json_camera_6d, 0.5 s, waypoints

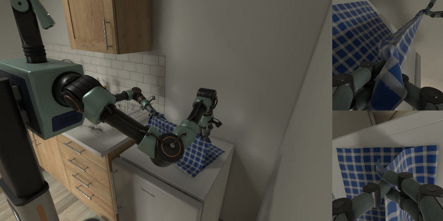R 202 132 892, 11 82 56, -72 46 -53, 0, tips 0 -5 145, 12 4 148, -12 4 147. L -61 38 1152, 65 67 -35, -22 -28 -93, 0, tips 0 1 144, 12 -6 148, -12 -3 147. Camera 683, 2 -91 -41
{"right": {"position": [0.202, 0.132, 0.892], "rotation": [0.688, 0.340, -0.641, -0.717, 0.456, -0.527], "gripper": 0.000, "thumb": [0.000, -0.005, 0.145], "index": [0.012, 0.004, 0.148], "middle": [-0.012, 0.004, 0.147]}, "left": {"position": [-0.061, 0.038, 1.152], "rotation": [0.725, -0.688, 0.031, -0.223, -0.277, -0.935], "gripper": 0.000, "thumb": [0.000, 0.001, 0.144], "index": [0.012, -0.006, 0.148], "middle": [-0.012, -0.003, 0.147]}}

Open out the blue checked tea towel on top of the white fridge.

{"right": {"position": [0.222, 0.148, 0.921], "rotation": [0.671, 0.272, -0.690, -0.690, 0.568, -0.448], "gripper": 0.000, "thumb": [0.000, 0.017, 0.132], "index": [0.012, -0.017, 0.137], "middle": [-0.012, -0.014, 0.137]}, "left": {"position": [-0.042, 0.045, 1.177], "rotation": [0.725, -0.605, 0.329, 0.086, -0.395, -0.915], "gripper": 0.000, "thumb": [0.000, -0.020, 0.132], "index": [0.012, 0.015, 0.136], "middle": [-0.012, 0.014, 0.137]}}
